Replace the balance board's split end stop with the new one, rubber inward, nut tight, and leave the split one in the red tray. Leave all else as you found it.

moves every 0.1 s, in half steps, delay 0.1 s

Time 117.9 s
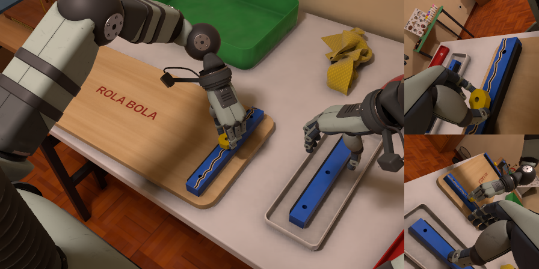C549 R541643357499600500420499560058t513504605i518575605m503575605r490575602e550568278 L499668391500600500453500588018t513481605i513439605m506463562r491466555e454583378

Lt501495499i501508498m500500499r500500499
Lt501491498i502513497m500500497r500500497
Lt501489497i502514497
Lm500500497
Lm500500497r500500498
Lr500500498
Lt501490498m500500497r500500498
Lr500500498
hold
Lm500500498r500499498
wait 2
L498498498m500499498r500499498
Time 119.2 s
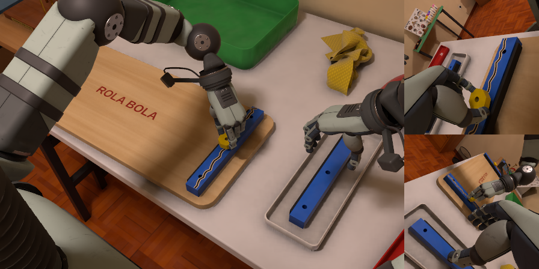C549 R541643357499600500420499560058t513504605i518575605m503575605r490575602e550568278 L499668391500600500453500588017t513481604i513439605m506463554r491465549e454583378

hold
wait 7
L498498498500496500500
L498498498500476500500
L498498500500456500500
L498498498500448500500
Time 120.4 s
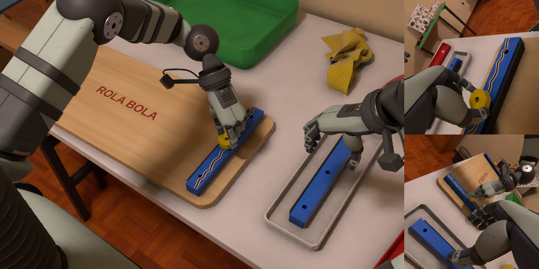C549 R541644357499600500420499560058t513504605i518575605m503575605r490575602e550568278 L499668391500600500446500584018t512481604i513440605m506462553r491464547e454581377

L498498498500444500500
L498498500500442500500
L498498500500440500500
L498498500500440500500
L498498500500440500500
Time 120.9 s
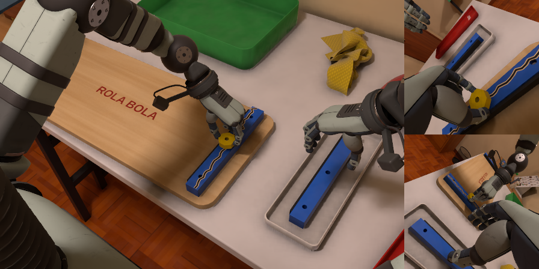C549 R541644357499600500420499560058t513504605i518575605m503575605r490575602e550568278 L499668391500600499411500545018t512481604i513440605m506462553r491464547e452571370

L498498498500440500500
L498498498502458500500
hold
L498498500500498500500
hold
